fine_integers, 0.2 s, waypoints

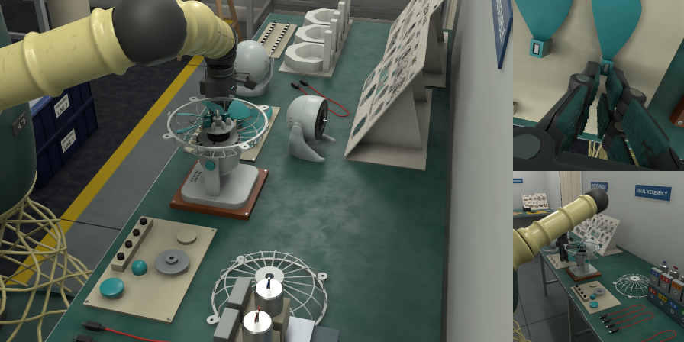R 569 276 35, 0 0 -100, -13 -99 0, 10. Base. Camera 858 -1042 844, -13 81 -57, 99 15 -1
56933,27638,3514,31316,-1967,-22,974,0,0,0

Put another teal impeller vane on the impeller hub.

56950,27633,3796,31325,-1964,-8,530,0,3,0
